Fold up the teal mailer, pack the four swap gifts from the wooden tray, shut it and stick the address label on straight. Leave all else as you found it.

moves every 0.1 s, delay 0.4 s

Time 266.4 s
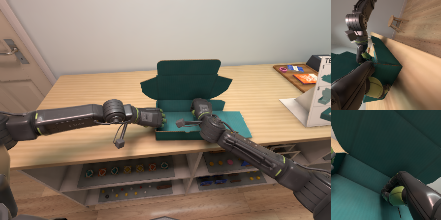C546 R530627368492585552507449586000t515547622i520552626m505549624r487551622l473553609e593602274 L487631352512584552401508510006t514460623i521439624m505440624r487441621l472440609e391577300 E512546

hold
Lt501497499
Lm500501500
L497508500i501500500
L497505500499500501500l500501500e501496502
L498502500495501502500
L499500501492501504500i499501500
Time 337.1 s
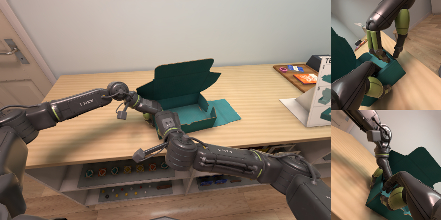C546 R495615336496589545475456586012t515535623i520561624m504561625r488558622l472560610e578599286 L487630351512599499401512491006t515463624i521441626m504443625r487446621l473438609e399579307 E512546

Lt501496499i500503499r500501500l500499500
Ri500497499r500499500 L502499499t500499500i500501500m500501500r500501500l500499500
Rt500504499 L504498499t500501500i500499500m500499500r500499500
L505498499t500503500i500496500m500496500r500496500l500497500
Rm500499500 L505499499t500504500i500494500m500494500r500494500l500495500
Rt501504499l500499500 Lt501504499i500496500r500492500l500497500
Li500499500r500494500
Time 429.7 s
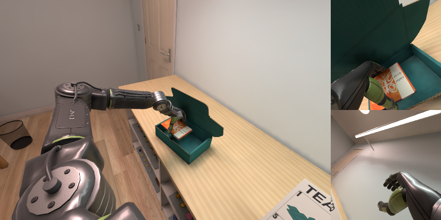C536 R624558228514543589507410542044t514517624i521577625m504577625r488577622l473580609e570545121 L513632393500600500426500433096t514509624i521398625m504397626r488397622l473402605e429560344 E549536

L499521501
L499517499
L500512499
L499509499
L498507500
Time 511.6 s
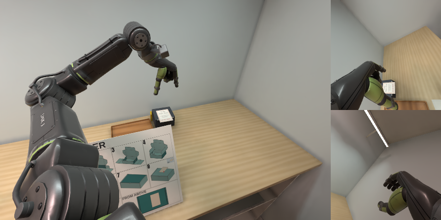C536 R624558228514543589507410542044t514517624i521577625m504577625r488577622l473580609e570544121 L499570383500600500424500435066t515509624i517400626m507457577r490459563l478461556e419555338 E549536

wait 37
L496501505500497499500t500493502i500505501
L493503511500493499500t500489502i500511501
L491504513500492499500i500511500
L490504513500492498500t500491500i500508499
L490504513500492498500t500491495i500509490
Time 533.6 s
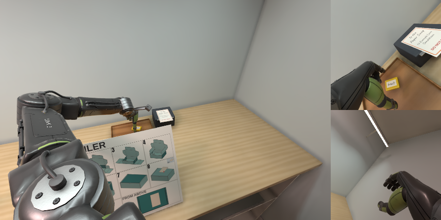C536 R624558228514543589507410542044t514517624i521577625m504577625r488577622l473580609e570544121 L455642411500600500505500400059t515504624i515403626m506457575r490460566l478461560e412562332 E549536

L501507501501506500500t500494493i501510484
L501508500500504500500i500498503m500500499
L500508499500503500500t501494497i500500505m500500497r500500498l500500498
L500507500500502500500t501498499i500500498m500500499r499500500l501500500
L500506500t501497499i501505493m500500499r500500499l501500499
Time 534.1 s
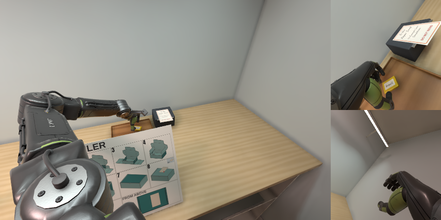C536 R624558228514543589507410542044t514517624i521577625m504577625r488577622l473580609e570544121 L455647412500600500486500401033t516486609i515419615m506457575r490460566l478461560e412562333 E549536

L501506500t500497500i500504495m500500497r500500497l501499498
L501505500t500501500i500498500m500500501r500500501l500500501
L500503500t500499500i501502498m500500501r500500501l500500501
Lt500503501i500500499m500500503r500500502
Lr500500501l500500501
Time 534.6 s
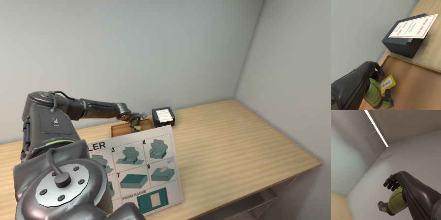C536 R624558228514543589507410542044t514517624i521577625m504577625r488577622l473580609e570544121 L455652412500600500481500402025t516480606i516423609m506457573r490460565l479461559e414563334 E549536

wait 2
L500500499
L500502499
L500504499
L500504500
hold
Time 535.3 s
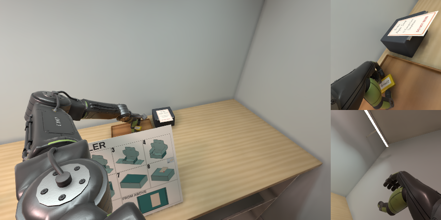C536 R624558228514543589507410542044t514517624i521577625m504577625r488577622l473580609e570544121 L455653412500600500481500402026t516482607i516424608m506457574r490460566l479461560e415563335 E549536

hold
hold
hold
L500501499t501495499i501505500
hold
hold
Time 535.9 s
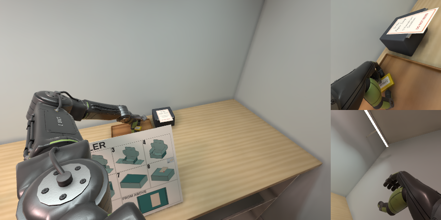C536 R624558228514543589507410542044t514517624i521577625m504577625r488577622l473580609e570544121 L455655412500600500481500402026t516482607i516424607m506457574r490460566l479461560e416563336 E549536

Lt500498500i500504500
Lt499503500i500501500
Lt499501500i500502500m500500498r500500499l500500498
Lt500499500i501502500m500500497r500500497
Lt500497500i500504500m500500497l501500497
Lt500497499m500500497r500500497
Lt500497499i500504499m500500497r500500497l501499497
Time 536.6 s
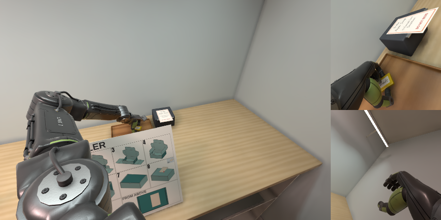C536 R624558228514543589507410542044t514517624i521577625m504577625r488577622l473580609e570544121 L455655412500600500481500402020t517477606i517429607m506457574r490460566l479461560e416563336 E549536

L500497500t500496499m500500497r500500497
L500493500m500500497r500500497l500500498
L500489500m500500497l500500498
L500488500
L500489499i501505499m500499498r500499499
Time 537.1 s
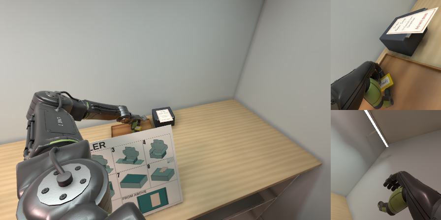C536 R624558228514543589507410542044t514517624i521577625m504577625r488577622l473580609e570544121 L455655412500600500481500402019t516478606i517430607m506457570r490460562l479461556e416563336 E549536

L501490499l500499499
L501494500
Lr499499499
hold
L500499499
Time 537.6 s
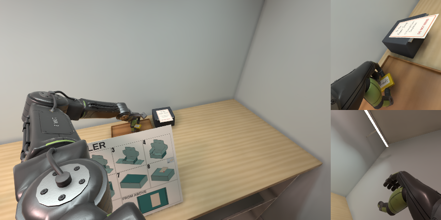C536 R624558228514543589507410542044t514517624i521577625m504577625r488577622l473580609e570544121 L455651412500600500482500402019t516477606i517430607m506456566r490460559l479460553e414562334 E549536

hold
hold
hold
hold
hold
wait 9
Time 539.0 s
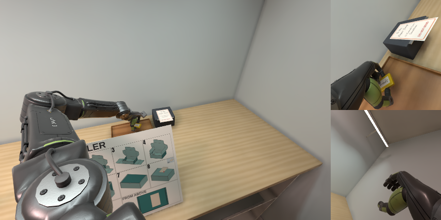C536 R624558228514543589507410542044t514517624i521577625m504577625r488577622l473580609e570544121 L455649412500600500481500402019t516477606i517430608m506455565r490459558l479459553e413562334 E549536

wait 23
Lt501498499r500499499
hold
hold
hold
hold
hold
hold
hold
hold
hold
hold
hold
hold
L500493500
L500487500
L500482499500501500500t499498499
L500478499500503500500r500500501
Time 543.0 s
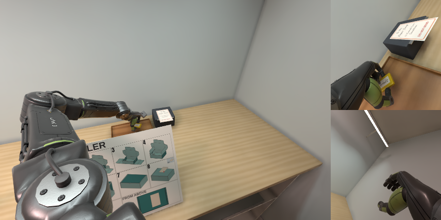C536 R624558228514543589507410542044t514517624i521577625m504577625r488577622l473580609e570544121 L455649412500600500481500402019t517477606i517430607m506455565r490458557l479459552e413562334 E549536

L502471499500505500500e491502490
L502465499500507500500i500504498m500500501
L502462499500508500500
L501462499500507500500
L502463499499507500500
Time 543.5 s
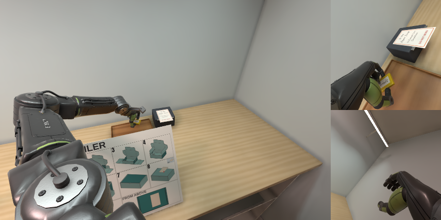C536 R624558228514543589507410542044t514517624i521577625m504577625r488577622l473580609e570544121 L455640412500600500479500402019t517477607i517430608m506455565r490458558l479459552e411561331 E549536

L502464499499507500500
L500463499500508499500
Re501500500 L499463499500508500500e498504497
L500464499500507500500
L501464499500507500500
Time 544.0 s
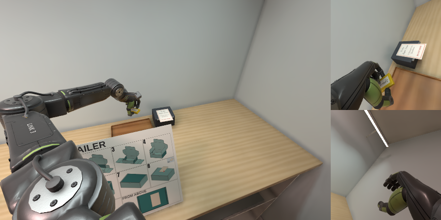C536 R624557228514543589507410542044t514517624i521577625m504577625r488577622l473580609e570544121 L456622412500600500467500406019t517477606i517430607m506455566r490458558l479459553e406561327 E549536

L501465498500507500500
L503463498500507500500
L503463499499507500500
L503463500500507500500
L501464500500507500500
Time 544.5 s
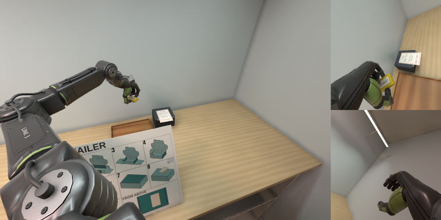C536 R624558228514543589507410542044t514517624i521577625m504577625r488577622l473580609e570544121 L455601411500600500452500412019t517477606i517430607m506455566r490458558l479459553e405563326 E549536

L500464500500508501500
L501462500500508500500
L502464499500507500500
L502478499
hold
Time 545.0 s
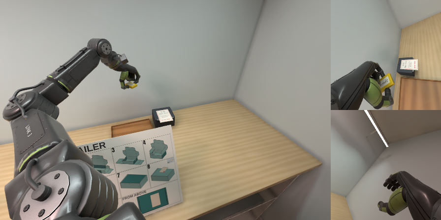C536 R624558228514543589507410542044t514517624i521577625m504577625r488577622l473580609e570544121 L456581411500600500441500420019t517477606i517430607m506455566r490458558l479459553e409561330 E549536

hold
hold
L500499499 B500500502
B500500507
B500500515
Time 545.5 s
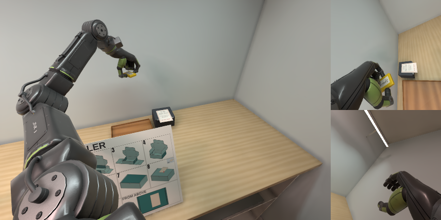C536 R624558228514543589507410542044t514517624i521577625m504577625r488577622l473580609e570544120 L457570411500600500434500425019t517477606i517430607m506455566r490458558l479459553e414558335 E549536

B500500524
B500500531
B500500538
B500500546
B500500552
B500500558
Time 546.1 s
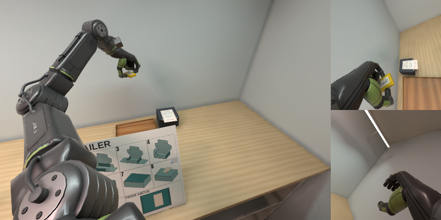C536 R624558228514543589507410542044t514517624i521577625m504577625r488577622l473580609e570544121 L457570411500600500434500424019t517477606i517430607m506455566r490458558l479459553e414558335 E549536

B500500564
B500500569
B500500573
B500500576
B500500579
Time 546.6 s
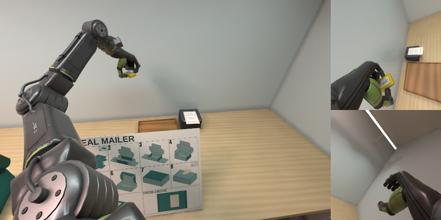C536 R624558228514543589507410542044t514517624i521577625m504577625r488577622l473580609e570544120 L457570411500600500434500424019t517477606i517430607m506455566r490458558l479459553e414558334 E549536

B500500580
B500500581
B500500582
B500500582
B500500581
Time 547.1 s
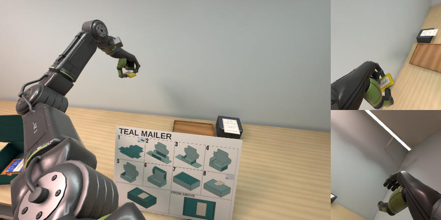C536 R624558228514543589507410542044t514517624i521577625m504577625r488577622l473580609e570544120 L457570411500600500434500424019t517477606i517430607m506455566r490458558l479459553e414558334 E549536

B500500578
B500500575
B500500571
B500500567
B500500563
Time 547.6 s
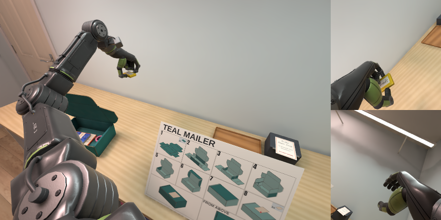C536 R624558228514543589507410542044t514517624i521577625m504577625r488577622l473580609e573544123 L457570411500600500434500424019t517477606i517430607m506455566r490458558l479459553e411558332 E549536

B500500556
B500500549
B500500543
B500500536
B500500529
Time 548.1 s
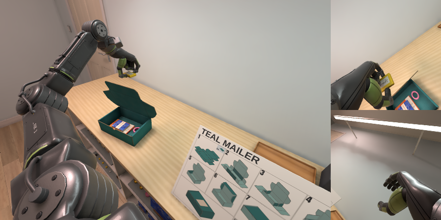C536 R624558228514543589507410542044t514517624i521577625m504577625r488577622l473580609e570544120 L457570411500600500434500424019t517477606i517430607m506455566r490458558l479459553e414558334 E549536

Lt499499499i501504499l500500501 B500500521
B500500513
hold
hold
hold
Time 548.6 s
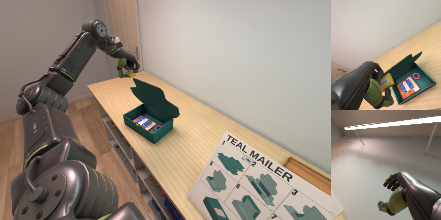C536 R624558228514543589507410542044t514517624i521577625m504577625r488577622l473580609e570544120 L457570411500600500434500424019t517477606i517430607m506455566r490458558l479459553e414558334 E549536

L502517499 B500500500
L503536498
L502542498
L502539498
L503537499
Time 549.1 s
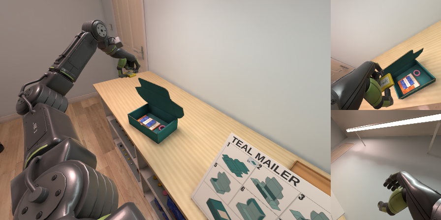C536 R624558228514543589507410542044t514517624i521577625m504577625r488577622l473580609e570544120 L457570411500600500434500424019t516477606i517431607m506455566r490458558l478459553e414558335 E549536

L504536500
L505533502
L505531505
L506530508
L508529509
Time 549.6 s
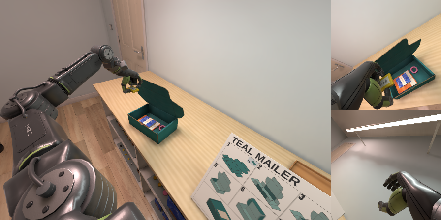C536 R624558228514543589507410542044t514517624i521577625m504577625r488577622l473580609e570544121 L458591411500600500434500424019t516477606i517431607m506455566r490458558l478459553e408561329 E549536

L508528510
L509528510
L510528511
L510528511
L510529510
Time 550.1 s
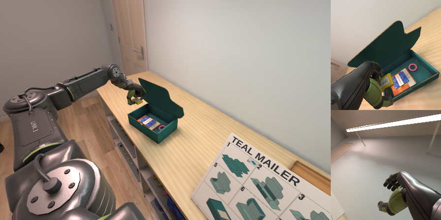C536 R624558228514543589507410542044t514517624i521577625m504577625r488577622l473580609e570544121 L461609414500600500434500424019t516477606i517431607m506455566r490458558l478459553e410561331 E549536

L509530510
L508531509
L507530508
L506527506
L504524505e516505509
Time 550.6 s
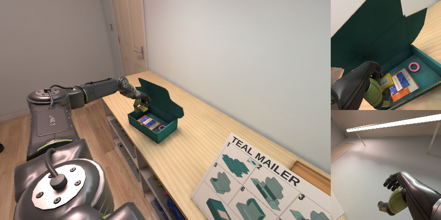C536 R624558228514543589507410542044t514517624i521577625m504577625r488577622l473580609e570544120 L466625420500600500434500424019t516477606i517431607m506455566r490458558l478459553e418561337 E549536

L502520503
L501516501
L501513499
L500508499
L500504499
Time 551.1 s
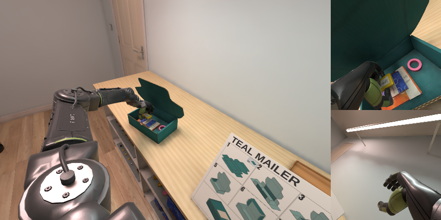C536 R624558228514543589507410542044t514517624i521577625m504577625r488577622l473580609e570544120 L470642425500600500434500425019t516477606i517431607m506455566r490458558l478459553e427565343 E549536

L500500499
hold
hold
hold
hold
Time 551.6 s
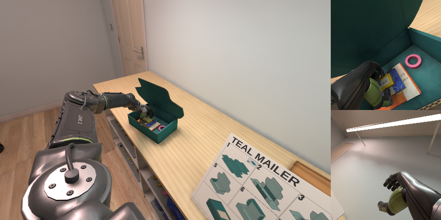C536 R624558228514543589507410542044t514517624i521577625m504577625r488577622l473580609e570544120 L470649425500600500434500424019t516477606i517431607m506455566r490458558l478459553e431568345 E549536

hold
L499498499
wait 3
L500500499
L500501500
L500502500
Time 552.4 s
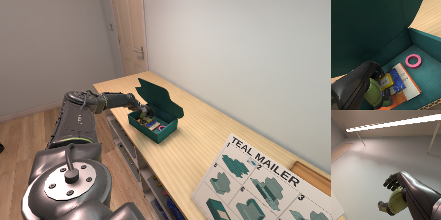C536 R624558228514543589507410542044t514517624i521577625m504577625r488577622l473580609e570544120 L470649425500600500435500424019t516477606i517431607m506455566r490458558l478459553e430568344 E549536

L500501499
L500500499
hold
hold
hold
hold
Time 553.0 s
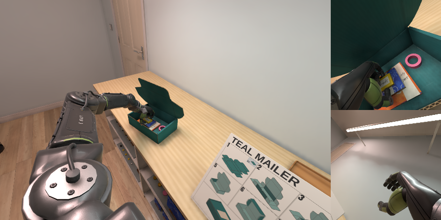C536 R624558228514543589507410542044t514517624i521577625m504577625r488577622l473580609e570544120 L470650425500600500434500424019t516477606i517431607m506455566r490458558l478459553e431568345 E549536

Lt500499500i500502500
Lt500500501i500501500
Lt500502500i500498500
Lt500503500i500497500
hold
Li500499500
Lt498504500i499495500m500501503r500500502l500500502
Lt498504500i499494500m500501505r500502503l500501504
L500498499t498504500i498494500m500500506r500502504
L500497499t501503500m500500505r500502504l501501503
L499494499t502501500i500500501l501501503
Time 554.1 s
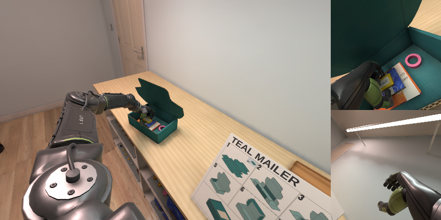C536 R624558228514543589507410542044t514517624i521577625m504577625r488577622l473580609e570544120 L470650425500600500434500424023t516480607i517428607m506455566r490458558l478459553e431568345 E549536

L499490499t501499500i500502501m500500502r500500502l500500502
L500487499i500502500r500500502l500500501
L500484499t500499500
L499479498
L497474495
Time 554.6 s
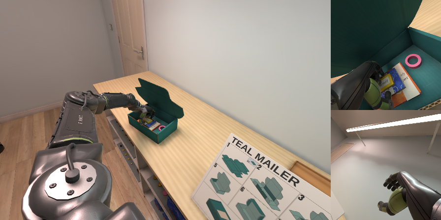C536 R624558228514543589507410542044t514517624i521577625m504577625r488577622l473580609e570544120 L470649425500600500434500424030t515484607i516421607m506456573r490460564l479461558e430568344 E549536

L495470493
L493467491
L491466489
L490466489
L489467489
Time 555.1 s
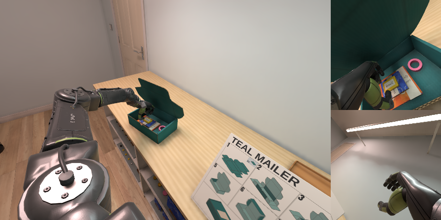C536 R624558228514543589507410542044t514517624i521577625m504577625r488577622l473580609e570544120 L469639424500600500434500424028t516483607i516423607m506456574r490460566l478461559e425564342 E549536

L488467488
L487467486e484502486
L486468485
L485468485
Re500498500 L485468486e489504488
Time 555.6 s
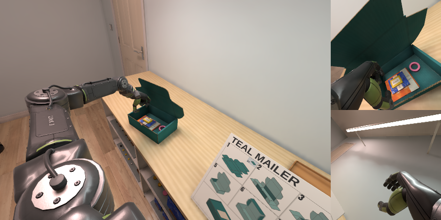C536 R624558228514543589507410542044t514517624i521577625m504577625r488577622l473580609e570545121 L464622419500600501435500424028t516483607i516423607m506456574r490460566l478461559e415561335 E549536

L489476489
L496489495
hold
hold
L500499500
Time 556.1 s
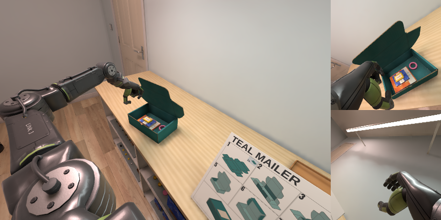C536 R624557228514543589507410542044t514517624i521577625m504577625r488577622l473580609e570544121 L457605412500600501435501424028t516483607i516423607m506456574r490460566l478461559e407561327 E549536

hold
L501499499
L502499499
L502499499 B500501500
L502499499
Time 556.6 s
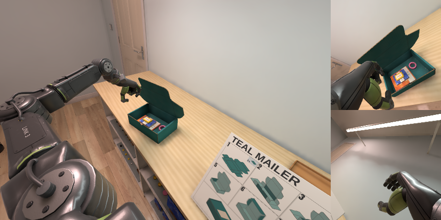C536 R624558228514543589507410542044t514517624i521577625m504577625r488577622l473580609e570544120 L455601410500600500434500424028t516483607i516423607m506456574r490460566l478461559e406562326 E549536

L502499499 B499502501
L502499498 B499503501
L502499498 B499503500
L503500498 B500503500
L505499497 B499504501
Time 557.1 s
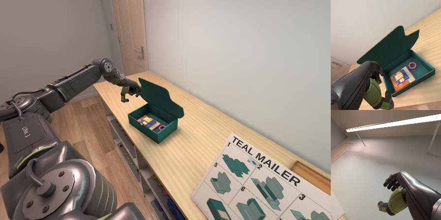C536 R624558228514543589507410542044t514517624i521577625m504577625r488577622l473580609e570544121 L456601410500600500434500424028t516483607i516423607m506456574r490460566l478461559e406562326 E549536

L505499497 B499504501
L504499497 B499504500
L504499497500501500500 B499505500
L506499497 B499506501
L507499496 B499506501
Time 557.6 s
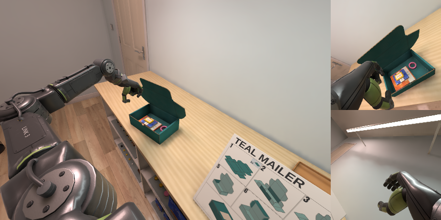C536 R624558228514543589507410542044t514517624i521577625m504577625r488577622l473580609e570544120 L457601409500600500434500424028t516483607i516423607m506456574r490460566l478461559e406562326 E549536

L507499496 B499506501
L506499496 B498506501
L507499496 B498507501
L507499495 B498508501
L508499495 B498508501
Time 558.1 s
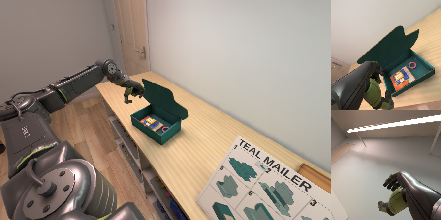C536 R624558228514543589507410542044t514517624i521577625m504577625r488577622l473580609e570544120 L460601407500600500434500425028t516483607i516423607m506456574r490460566l478461559e406562326 E549536

L508500495 B498508501
L509499495 B498509501
L510499494 B498509501
L509499494 B498509501
L510499494500501500500 B498510501
